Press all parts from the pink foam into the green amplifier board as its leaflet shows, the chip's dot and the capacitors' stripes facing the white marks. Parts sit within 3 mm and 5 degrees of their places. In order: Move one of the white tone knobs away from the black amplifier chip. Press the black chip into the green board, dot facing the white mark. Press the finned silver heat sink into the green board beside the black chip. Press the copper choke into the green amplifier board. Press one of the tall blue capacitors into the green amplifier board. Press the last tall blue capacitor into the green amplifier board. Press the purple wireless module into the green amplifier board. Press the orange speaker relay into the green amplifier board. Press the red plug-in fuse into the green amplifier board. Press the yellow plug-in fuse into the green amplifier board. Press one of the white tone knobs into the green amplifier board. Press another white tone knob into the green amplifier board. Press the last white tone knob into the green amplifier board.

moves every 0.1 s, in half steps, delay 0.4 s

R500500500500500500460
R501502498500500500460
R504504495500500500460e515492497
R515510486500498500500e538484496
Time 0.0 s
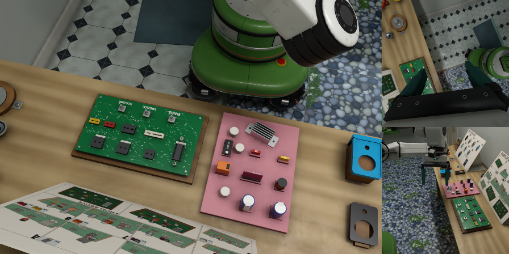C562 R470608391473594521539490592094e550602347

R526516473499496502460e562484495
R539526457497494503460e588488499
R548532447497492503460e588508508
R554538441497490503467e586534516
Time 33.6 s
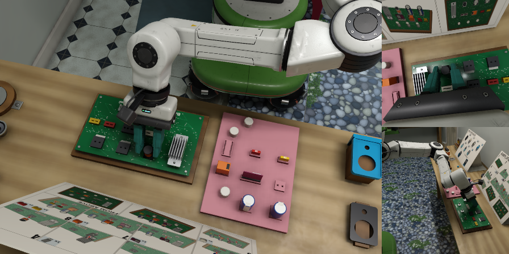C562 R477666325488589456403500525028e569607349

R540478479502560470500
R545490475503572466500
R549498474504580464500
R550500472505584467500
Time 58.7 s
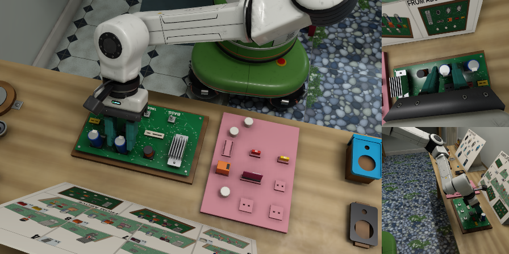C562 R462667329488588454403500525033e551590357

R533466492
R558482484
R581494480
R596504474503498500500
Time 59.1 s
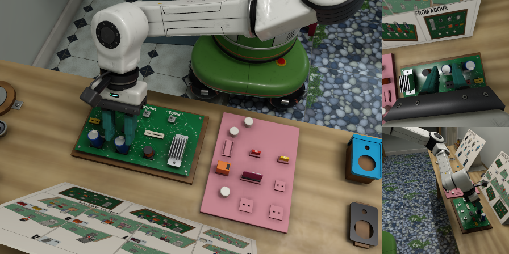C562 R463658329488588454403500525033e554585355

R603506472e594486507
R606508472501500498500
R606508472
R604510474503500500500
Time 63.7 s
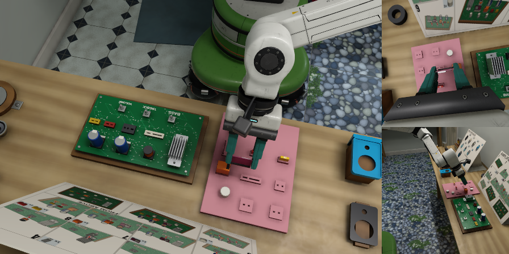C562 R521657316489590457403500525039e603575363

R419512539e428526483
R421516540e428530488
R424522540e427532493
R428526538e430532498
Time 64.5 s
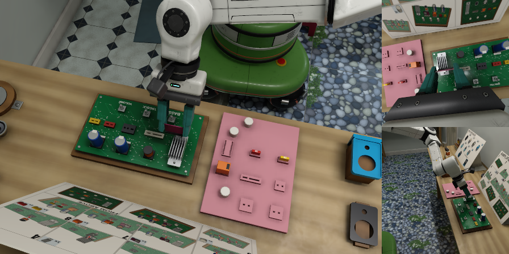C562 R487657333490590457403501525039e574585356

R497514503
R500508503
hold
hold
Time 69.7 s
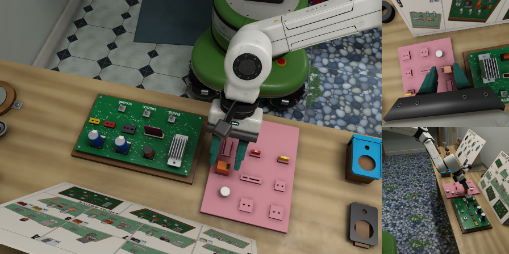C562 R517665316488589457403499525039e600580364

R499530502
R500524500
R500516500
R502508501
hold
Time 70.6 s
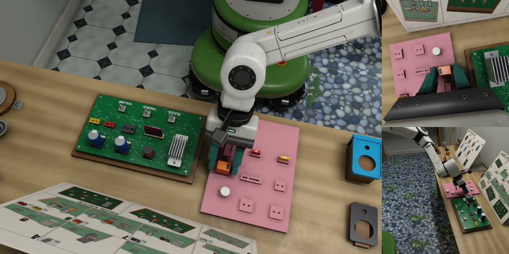C562 R517672316489589456403501525039e597586365

hold
hold
hold
R500498500
R500490500
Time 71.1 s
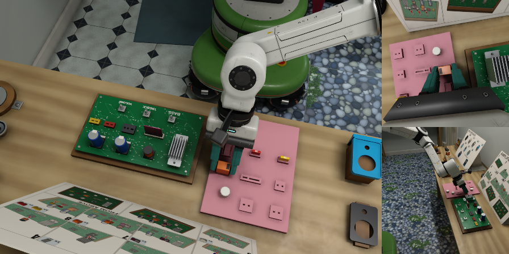C562 R517672316489589456403501525027e597586365

R499480502e504484493
R495464503e502476489
R486452507e500472487
R466444515e486476483
R442446527e467486477
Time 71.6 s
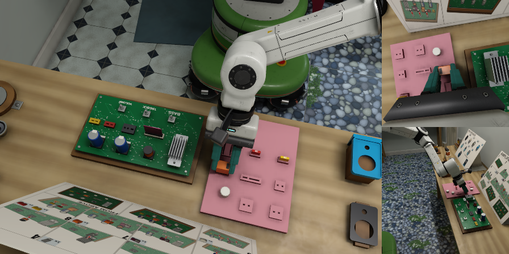C562 R517670316489589456403500525026e598584364

R418458537e444498473
R404472544e426510473
R394486549e412518477
R396496550e407524483
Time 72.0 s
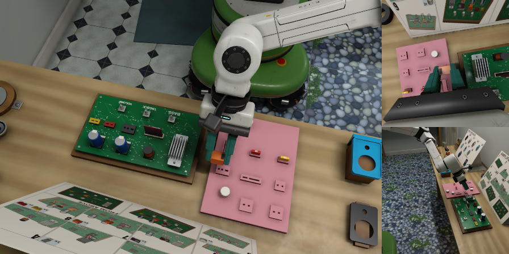C562 R510660320489589456403500525026e595580361

R396500550e403522487
R397500549
R404502544
R418506537
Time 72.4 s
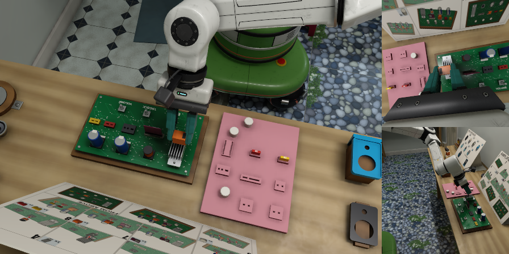C562 R489656329489589457403501525026e578583356

R442512527
R467518517
R485522508
R495524503
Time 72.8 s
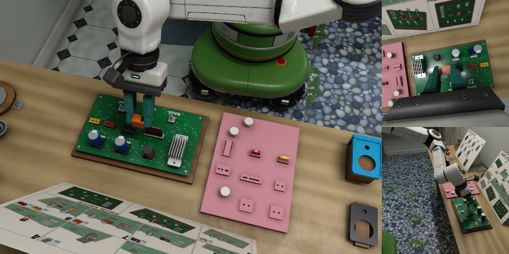C562 R469657338490589457403501525026e558587355

R500524500
R500522500
R500516500
R500510500
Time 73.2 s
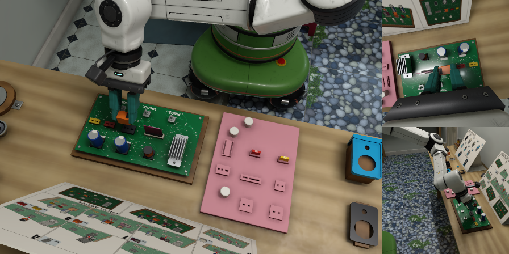C562 R464661341490589456403501525026e553590357

hold
hold
hold
hold
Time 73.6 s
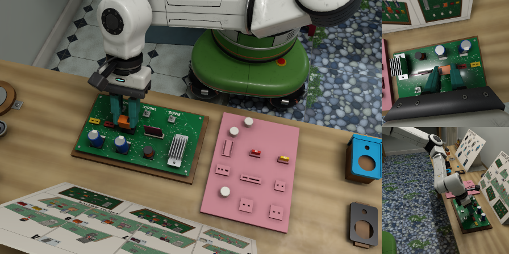C562 R464665340489589457403501525026e553592358

hold
R503502500
R503506500499500502500
R503508500
R500508500
R500508500
R500508500
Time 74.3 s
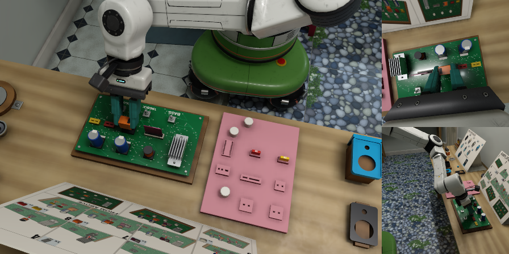C562 R465666340489589456403500525026e553592358

R500510500e498498499
R500512500
R500514500
R500516500
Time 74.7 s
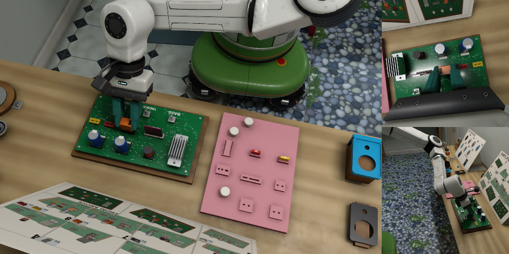C562 R465668340489589456403500525026e553593359

hold
hold
hold
R503504500
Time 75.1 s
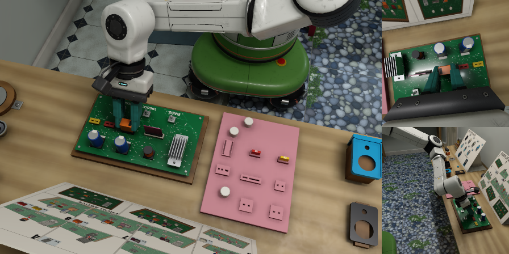C562 R465669340489589456403500525026e553593359

R503500500501500498515
R501500498501500498509
hold
R500498500
R500496503
R500486503
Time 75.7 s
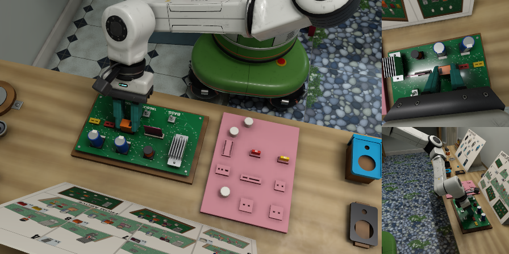C562 R465669340489589456403500525026e553593359

R500472500
R501454498
R504444498500500500496
R517448496
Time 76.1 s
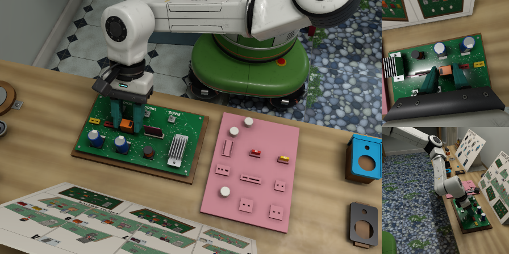C562 R465669340489589456403500525035e553593359

R534462495
R561480487
R584496482e582486500
R599504477e597484504
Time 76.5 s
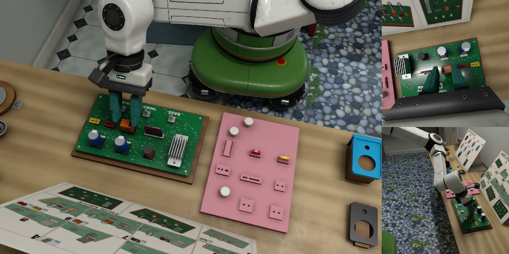C562 R465659340489589456403500525031e556588356

R603508478e602484511
R606512478e602486519
R609514478e600484525
R609518478e597486531
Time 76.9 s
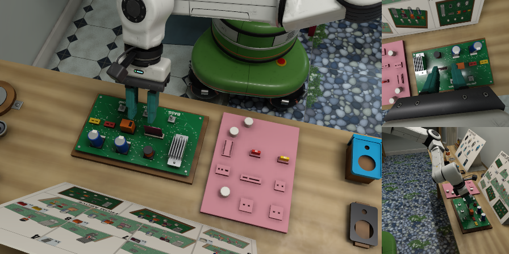C562 R479656337489589456403500525031e572585356

R609522478e593480533
R607522476
R607520476
R599520480
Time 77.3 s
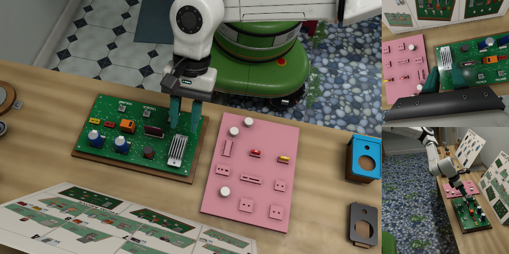C562 R502658333489589456403500525031e593582361

R587520482
R559518487503500500500e541508538
R536512492e525518532
R515508497e511514518
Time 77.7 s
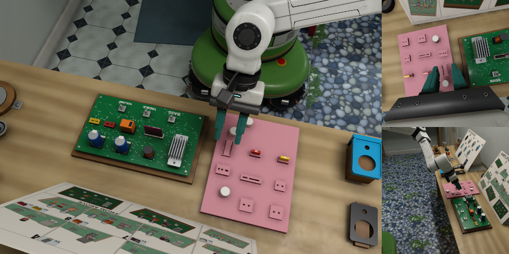C562 R524663328489589456403500525031e610579370

R504506498e502506504
Re497504500
hold
hold
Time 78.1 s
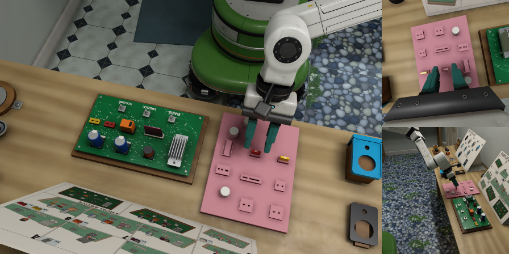C562 R536666326489590457403500525031e616580376

hold
R499508502
R499518502
R499524502
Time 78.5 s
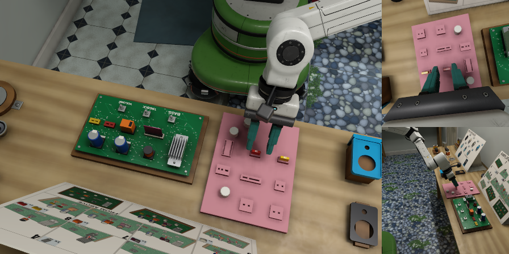C562 R536667325489590457403500525031e616581376

R499526502
R499522502497498500500
R500514500e496508502
R500506500500500500500e498498496
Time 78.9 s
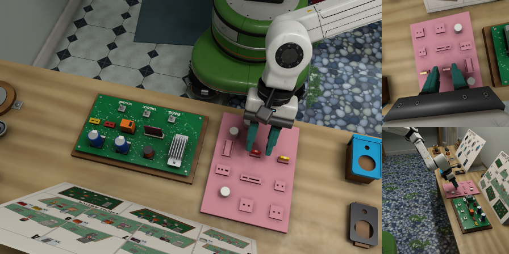C562 R535670326489590457403500525031e615583377

hold
hold
R500498500500500500469
hold
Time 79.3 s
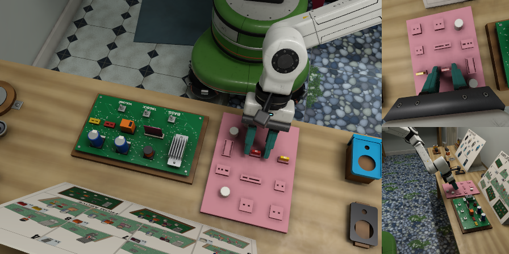C562 R536673325489589456403500524031e614585377

hold
hold
hold
hold
R502498501
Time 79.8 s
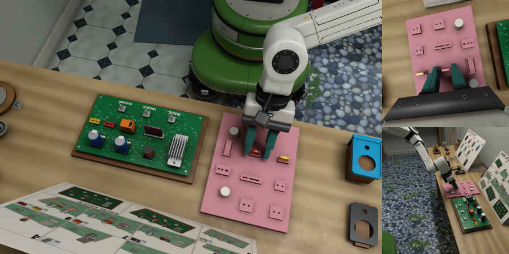C562 R535673326489590457403500525023e614585377

R502490501
R500480500
R496464502
R486450504
R464444508e487476475
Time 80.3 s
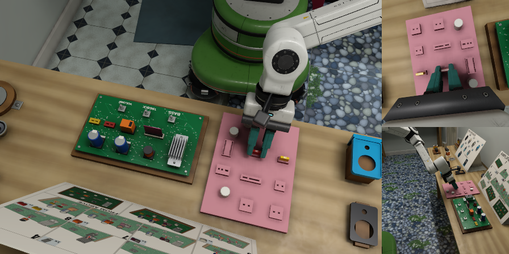C562 R535673326489589457403500525018e615585377

R439446513e468484464
R416458518e447502457
R402472521e427518456
R393486524e415526458
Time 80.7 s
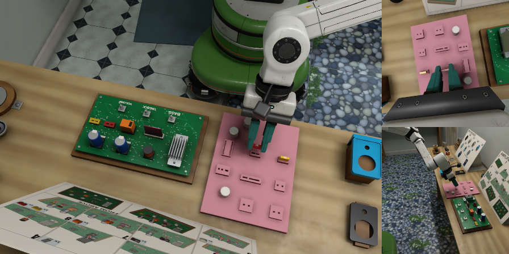C562 R532663326489589457403500524018e615581374

R391494525e408528463
R393500524e404530467
R393500524e402528473
R393498524e398524478
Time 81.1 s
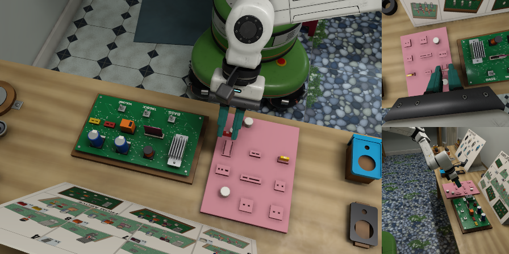C562 R513657330489590457403500525018e601583365

R391500525e395520484
R393502524e396518489
R393506524e393514495
R395512523e395514502
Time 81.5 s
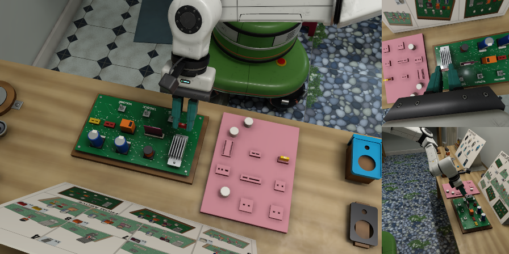C562 R490657335489590457403500524018e580589359

R400518522e400514509
R418522519e417512513
R437524515e439510513
R465522507
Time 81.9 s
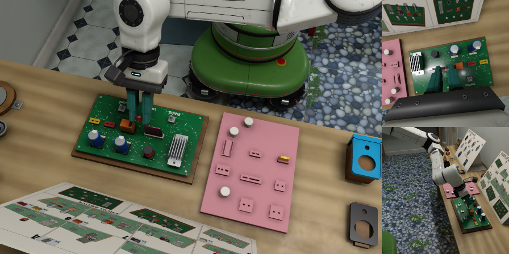C562 R467659340490590457403500524018e557592358

R485520503
R497514500
R500510500
hold
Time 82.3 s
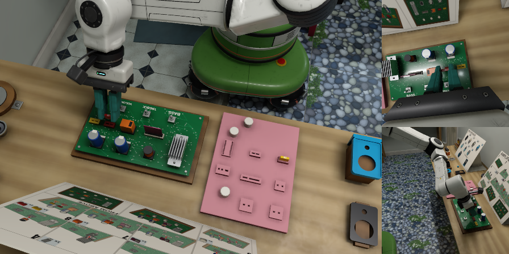C562 R454664343490590457403500524018e543594361

hold
hold
hold
hold
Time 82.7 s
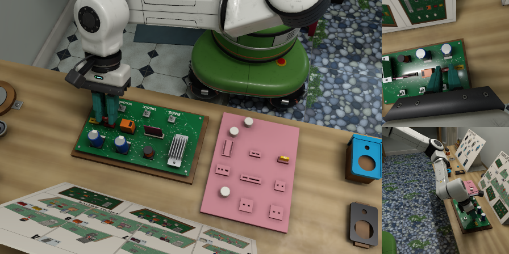C562 R453666343489590457403500525018e543595361

R500504503
R500508503
R500510503
R502510501
R500510500
R500510500
R500510500
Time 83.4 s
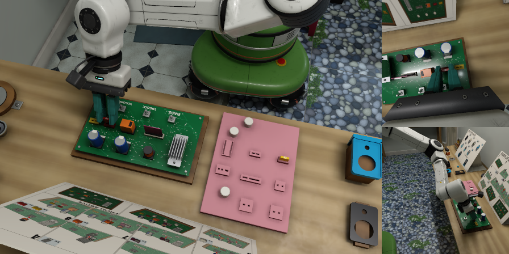C562 R453667343489590457403500525018e542596362

R500512500
R500514500
R500516500
hold
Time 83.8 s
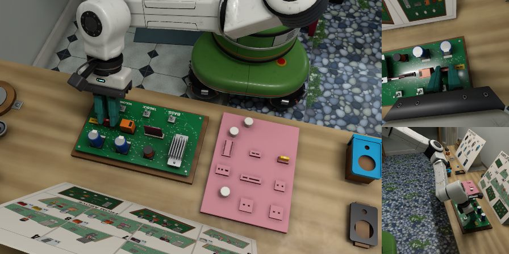C562 R453669343489589456403500525018e542597362

hold
R500506500
R500502500502500501515
R500502500502500501508
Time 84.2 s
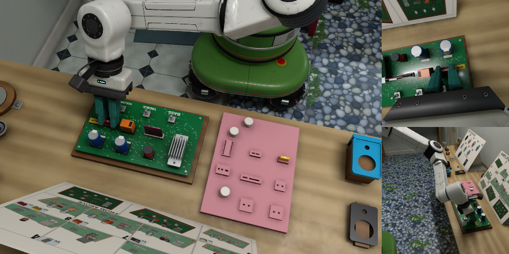C562 R453670343489589456403500525018e542597363

hold
R500500500
hold
R500490500
R500478500
R501464498
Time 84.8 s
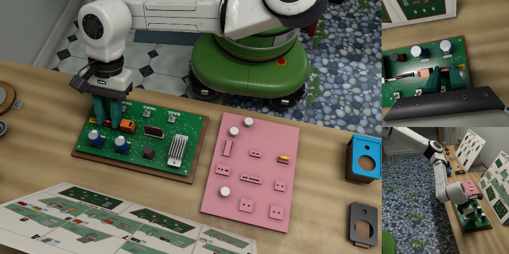C562 R454670343489589457403500525032e543597363

R504456498500500500505
R518460497
R535472493
R563484485e561488487
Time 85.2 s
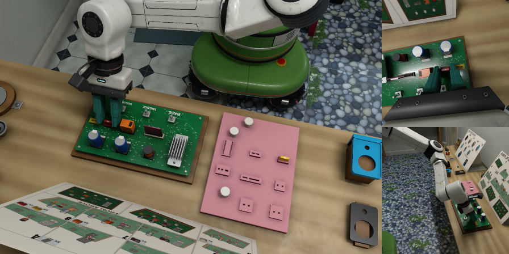C562 R453668343489590457403499525026e543596362

R586494479e583488490
R603500475
R609502478
R613500476
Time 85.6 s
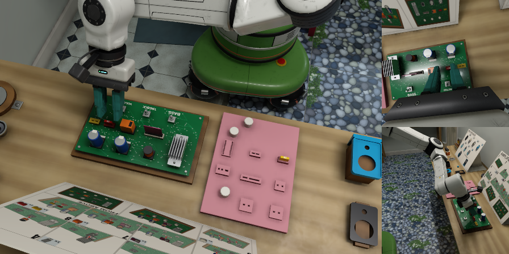C562 R459660342488590457403499525031e551593359

R612500475e607480510
R612502475
R612506475
R613508473
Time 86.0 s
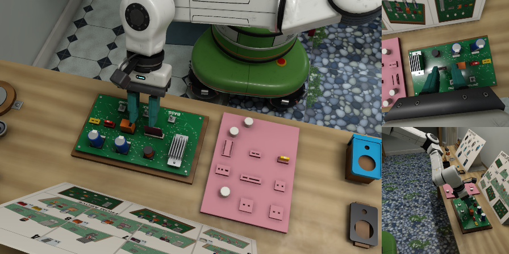C562 R480660338488589457403499525031e574592360

R612510475e592470531
R612512475e586466535
R612512475e582468539
R613512473498500499500e578470544
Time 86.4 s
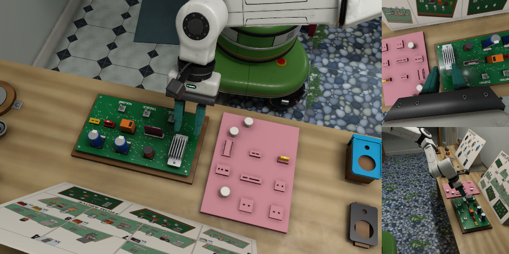C562 R504661332488589457403499525031e596587365

R612514475e575486557
R602512477e566504567
R587512482e552522571
R561510487e534518550
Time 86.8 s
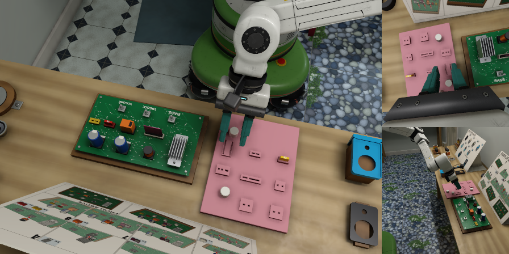C562 R527663327488589457403499525031e613580373

R538510493e518508526
R517506496
hold
hold
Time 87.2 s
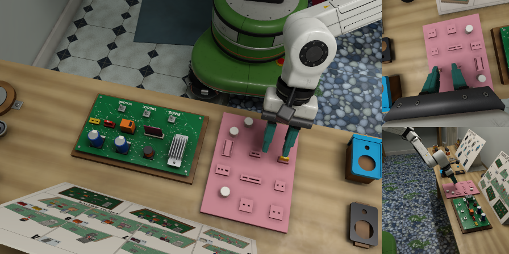C562 R547666323489589456403500525031e624583386

hold
hold
R497508500
R496518499
